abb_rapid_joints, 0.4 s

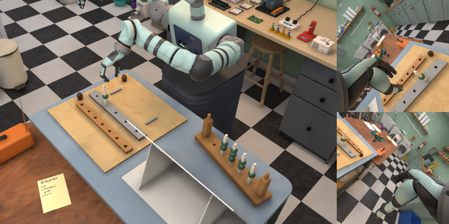R joints 54 139 -19 113 148 -74 40, 411 -377 292, 0 0 -100, 100 0 0, 81, tips 13 -10 103, 18 89 104, 3 90 105. L joints 112 45 -65 91 105 -107 99, 590 34 196, -1 0 -100, -100 8 1, 30, tips 12 -18 105, 18 -61 106, 3 -60 105. Torso joints 158. Base. Camera 1132 942 993, -50 -53 -69, -75 66 4
T_ROB_R: MoveAbsJ [54.3,139.2,-19.1,113.5,148.0,-73.9,40.3], vmax, fine, tool0;
T_ROB_R: g_MoveTo 80.6;
T_ROB_R: Set_thumb [12.6,-10.3,103.3];
T_ROB_R: Set_index [17.8,89.0,104.3];
T_ROB_R: Set_middle [3.4,89.6,105.3];
T_ROB_L: MoveAbsJ [111.8,45.3,-64.8,91.2,105.2,-107.1,99.4], vmax, fine, tool0;
T_ROB_L: g_MoveTo 30.2;
T_ROB_L: Set_thumb [12.3,-17.8,104.9];
T_ROB_L: Set_index [17.8,-60.7,105.6];
T_ROB_L: Set_middle [3.0,-60.5,105.1];
Set_torso [158.3];
Set_base [0.0,0.0,0.0];

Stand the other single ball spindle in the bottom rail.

T_ROB_R: MoveAbsJ [54.2,139.2,-19.0,113.5,148.1,-73.9,40.3], vmax, fine, tool0;
T_ROB_L: MoveAbsJ [112.2,37.8,-66.0,84.5,101.2,-104.9,98.8], vmax, fine, tool0;
T_ROB_L: g_MoveTo 30.4;
T_ROB_L: Set_thumb [12.5,-17.2,104.9];
T_ROB_L: Set_middle [3.0,-60.7,105.8];
